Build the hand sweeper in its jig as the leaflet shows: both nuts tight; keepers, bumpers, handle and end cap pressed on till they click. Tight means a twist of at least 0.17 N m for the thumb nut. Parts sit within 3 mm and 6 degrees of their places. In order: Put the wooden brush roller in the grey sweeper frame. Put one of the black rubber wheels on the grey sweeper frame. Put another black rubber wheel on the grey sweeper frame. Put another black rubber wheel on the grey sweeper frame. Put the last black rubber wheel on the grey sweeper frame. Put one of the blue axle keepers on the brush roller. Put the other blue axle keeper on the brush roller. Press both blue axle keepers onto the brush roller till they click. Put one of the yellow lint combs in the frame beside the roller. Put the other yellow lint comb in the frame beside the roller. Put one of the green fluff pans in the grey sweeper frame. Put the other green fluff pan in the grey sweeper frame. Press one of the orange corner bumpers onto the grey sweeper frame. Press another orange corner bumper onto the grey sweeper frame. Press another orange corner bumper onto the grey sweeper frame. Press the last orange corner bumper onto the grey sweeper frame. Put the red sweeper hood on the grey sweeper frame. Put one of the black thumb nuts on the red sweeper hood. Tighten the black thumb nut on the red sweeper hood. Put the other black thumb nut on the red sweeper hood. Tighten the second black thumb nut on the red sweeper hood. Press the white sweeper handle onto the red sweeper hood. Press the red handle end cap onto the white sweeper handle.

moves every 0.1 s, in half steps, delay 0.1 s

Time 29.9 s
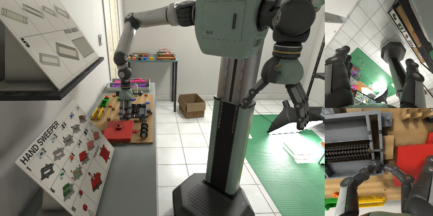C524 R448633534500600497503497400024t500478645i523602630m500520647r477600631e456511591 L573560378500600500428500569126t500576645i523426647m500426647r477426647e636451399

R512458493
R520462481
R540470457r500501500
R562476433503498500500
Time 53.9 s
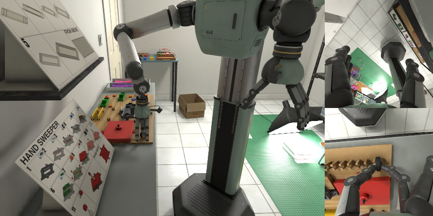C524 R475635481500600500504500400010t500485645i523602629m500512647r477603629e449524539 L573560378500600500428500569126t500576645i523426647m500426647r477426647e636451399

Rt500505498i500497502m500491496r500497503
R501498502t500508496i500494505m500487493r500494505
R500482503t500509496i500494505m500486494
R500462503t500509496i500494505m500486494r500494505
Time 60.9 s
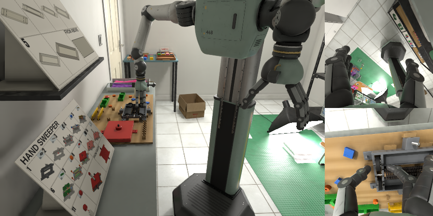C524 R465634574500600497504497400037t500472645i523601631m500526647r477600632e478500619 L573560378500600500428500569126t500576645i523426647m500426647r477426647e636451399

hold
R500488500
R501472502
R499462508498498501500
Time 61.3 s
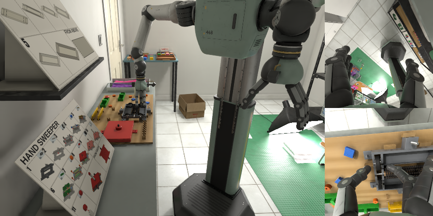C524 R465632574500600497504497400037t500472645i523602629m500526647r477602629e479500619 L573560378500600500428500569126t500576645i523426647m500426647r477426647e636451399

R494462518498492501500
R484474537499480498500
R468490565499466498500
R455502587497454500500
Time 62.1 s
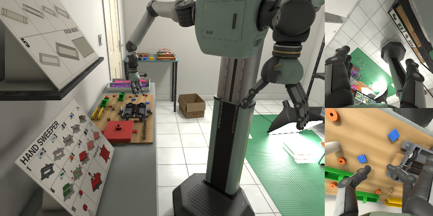C524 R450627601504600494550493414037t500472645i523602629m500526647r477602629e486493624 L573560378500600500428500569126t500576645i523426647m500426647r477426647e636451399

R480526548500474500500
R495532525500488500500
R500532510
R503522503501498502500
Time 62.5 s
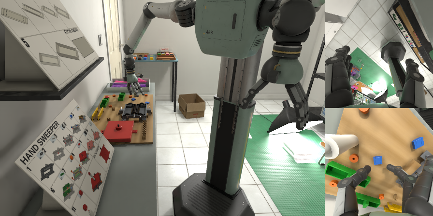C524 R446633610505600494563492423037t500472645i523602629m500526647r477602629e481496621 L573560378500600500428500569126t500576645i523426647m500426647r477426647e636451399

hold
hold
hold
R503498500
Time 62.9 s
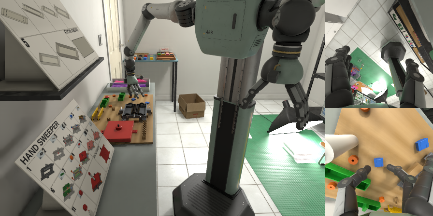C524 R446636610505600495564493424037t500472645i523602629m500526647r477602629e479497619 L573560378500600500428500569126t500576645i523426647m500426647r477426647e636451399

hold
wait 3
R504514499t500504500m500496500
R507526499t500505500m500495500
R506526498t500505500m500494500
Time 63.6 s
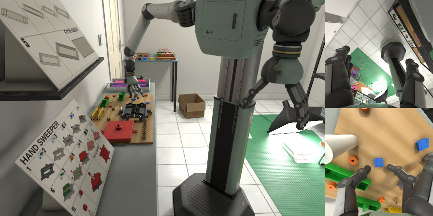C524 R446637610505600495564493423036t500472645i523602629m500526647r477602629e478498619 L573560378500600500428500569126t500576645i523426647m500426647r477426647e636451399

R504520499t500505500m500494500
Rt500505500m500494500
Rt500505500m500494500
R504500499t500500501m500499499
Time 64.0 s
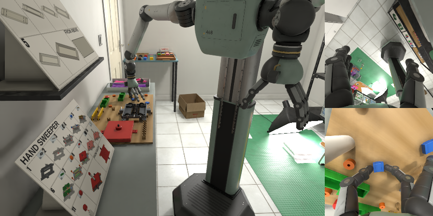C524 R447641610505600495564493423024t500478645i523602629m500519647r477602629e475500617 L572560378500600500428500569126t500576645i523426647m500426647r477426647e636451399

Rt500503499i500499501m500494498r500499501
Rt500506498i500495504m500490496r500496504
Ri500494505r500494505
Rt500507498i500494505m500490497r500494505
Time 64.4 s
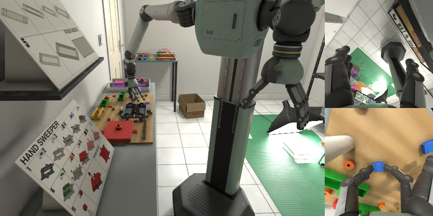C524 R447641610505600495564493423022t500478645i523601630m500518647r477601630e475500617 L573560378500600500428500569126t500576645i523426647m500426647r477426647e636451399

R503498500i500494505r500494505
R503484497i500494505r500493505
R503466495497502500500i500493505
R507456484494510499500r500493505
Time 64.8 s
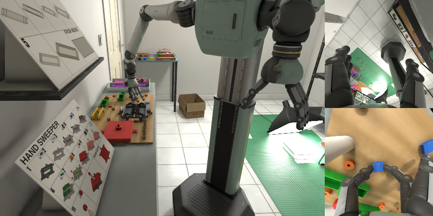C524 R447640610505600495564493423021t500479645i523594636m500517647r477594636e476499617 L573560378500600500428500569126t500576645i523426647m500426647r477426647e636451399

R513456469493518498500r500493504
R517462439488532495500i500497502r500494504
R522466414482546494500i500496502r500497502
R525468401478554492500r500497502
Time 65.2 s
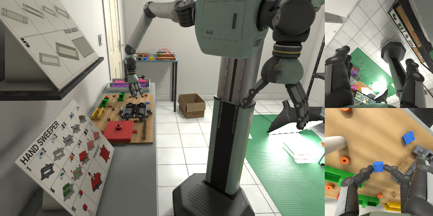C524 R449632602506599488552487416021t500479645i523589640m500517647r477586642e482495622 L573560378500600500428500569126t500576645i523426647m500426647r477426647e636451399

R526468403478556492500r500499500
R524478416481548493500i500497502r500500499
R519492435485536494500i500496502r500500499
R514510457489522496500r500497501e497514500
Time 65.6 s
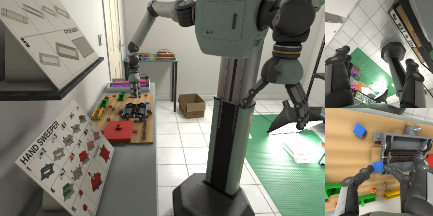C524 R454626581503596472515472405021t500479645i523585642m500517647r477584643e488493625 L573560378500600500428500569126t500576645i523426647m500426647r477426647e636451399

R508522478495512497500i500498501r500494503e488518495
R502528490497506500500i500498501
R503528497
R504518502
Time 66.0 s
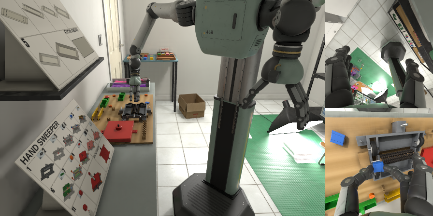C524 R455630575501594467503467406021t500479645i523581644m500517647r477580644e485497624 L573560378500600500428500569126t500576645i523426647m500426647r477426647e635451399

hold
hold
hold
hold
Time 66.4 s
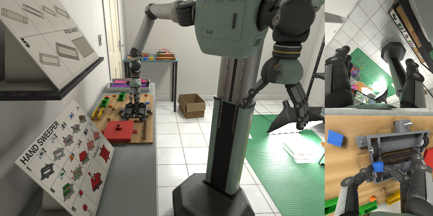C524 R456632575501594467503467406021t500479645i523580645m500517647r477578645e484498623 L573560378500600500428500569126t500576645i523426647m500426647r477426647e636451399

hold
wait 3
R502500499507500499500
R502502499513500500500
R502502499510500500500
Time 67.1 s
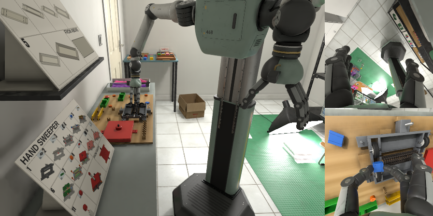C524 R456632575501595469503469405021t500479645i523580645m500517647r477578645e483498623 L573560378500600500428500569126t500576645i523426647m500426647r477426647e636451399

R503504500
R501504502
R501502504
hold
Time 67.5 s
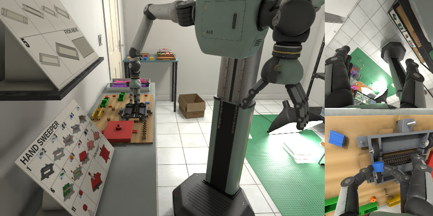C524 R456633575502596473503473404021t500479645i523580645m500517647r477578645e482498621 L573560378500600500428500569126t500576645i523426647m500426647r477426647e636451399

R503500503
hold
hold
hold
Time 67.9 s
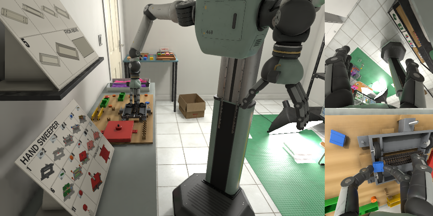C524 R456634575502596473503473404021t500479645i523580645m500517647r477578645e482498621 L573560378500600500428500569126t500576645i523426647m500426647r477426647e636451399

hold
hold
R504498502
hold
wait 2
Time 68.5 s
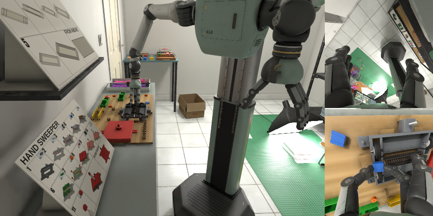C524 R456634575502596473503473404021t500479645i523580645m500517647r477578645e482498621 L573560378500600500428500569126t500576645i523426647m500426647r477426647e636451399

Rt500503499m500495499
Rt500499500m500499500
Rm500501500
Rt500499500
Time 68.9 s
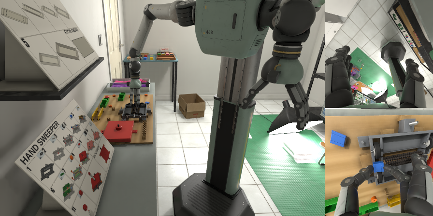C524 R456634575502596473503473404022t500478645i523580645m500518647r477578645e482498621 L573560378500600500428500569126t500576645i523426647m500426647r477426647e636451399

Rt500499500m500501500
Rt500498500
Rt500495500i500501499m500505500r500502499
Rt500494500i500512493m500509499r500513493
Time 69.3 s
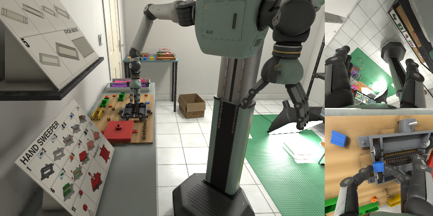C524 R456634576502596473503473404025t500477645i523580645m500520647r477578645e482498622 L573560378500600500428500569126t500576645i523426647m500426647r477426647e636451399

Ri500517490m500509499r500514492
Ri500516489m500509500r500514492
Rt500499500i500511492m500504500r500513491
Ri500508494m500499500r500510492
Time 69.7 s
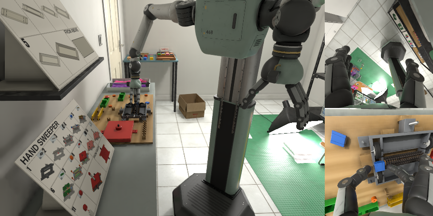C524 R456634576502596473503473404039t500472645i523595635m500529646r477593637e482498621 L573560378500600500428500569126t500576645i523426647m500426647r477426647e636451399

Ri500506495
R503496500r500504496
Ri500502498r500503498
R503496503r500502498
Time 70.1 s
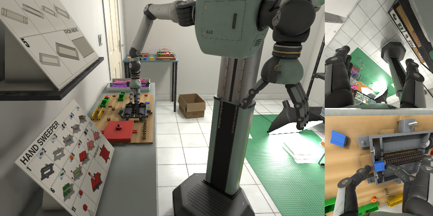C524 R456633575502596473503473404038t500472645i523600631m500527646r477598633e482498622 L573560378500600500428500569126t500576645i523426647m500426647r477426647e636451399

R503486503r500504496
R501470504i500503497
R504460507500496500500
R509460508501490502500
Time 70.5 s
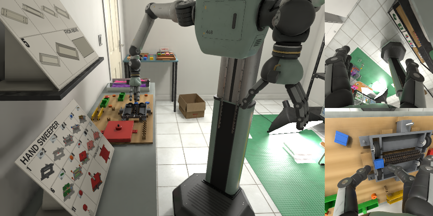C524 R456629576502596473503473404038t500472645i523601631m500527646r477602630e484497623 L573560378500600500428500569126t500576645i523426647m500426647r477426647e636451399

R517470517505474503500i500503497
R529486528509450505500
R540500539511430507500
R548510546513414510500
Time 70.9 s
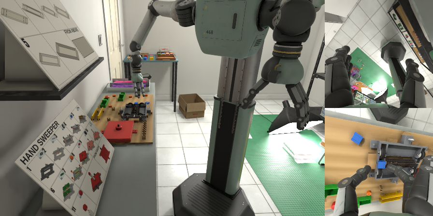C524 R460625581505597478530478407038t500472645i523600631m500527646r477602629e488492625 L573560378500600500428500569126t500576645i523426647m500426647r477426647e636451399

R554514549515410511500
R552516548515414508500e493492495
R542522538512432508500e489502493
R528530524507456505500e481512490
